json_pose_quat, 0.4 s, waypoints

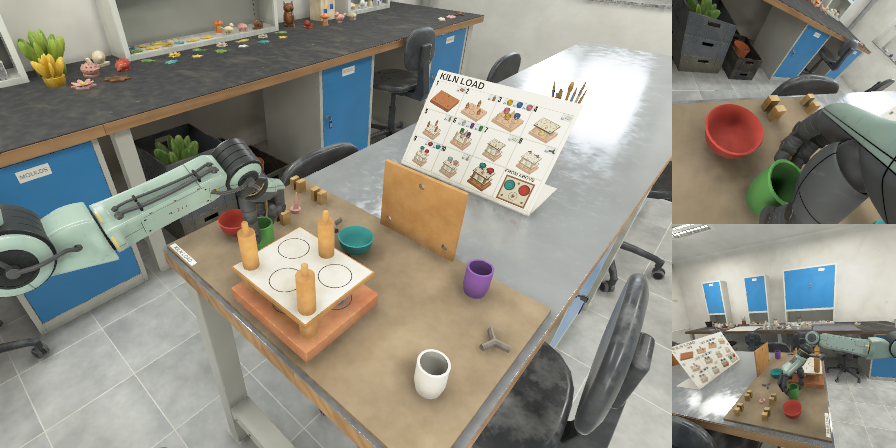R 575 90 68, 0 0 -100, 76 65 0, 50, tips 19 21 149, 31 91 150, 8 90 150, -13 48 80. Base. Camera 215 -606 645, 51 61 -60, 77 -64 0
{"arm": {"position": [0.575, 0.090, 0.068], "rotation": [0.001, 0.420, 0.908, 0.002], "gripper": 0.050, "thumb": [0.019, 0.021, 0.149], "index": [0.031, 0.091, 0.150], "middle": [0.008, 0.090, 0.150], "ring": [-0.013, 0.048, 0.080]}, "base": [0.000, 0.000, 0.000]}

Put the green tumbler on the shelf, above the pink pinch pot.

{"arm": {"position": [0.575, 0.090, 0.069], "rotation": [0.002, 0.420, 0.907, 0.002], "gripper": 0.044, "index": [0.031, 0.083, 0.150], "middle": [0.008, 0.083, 0.150]}}
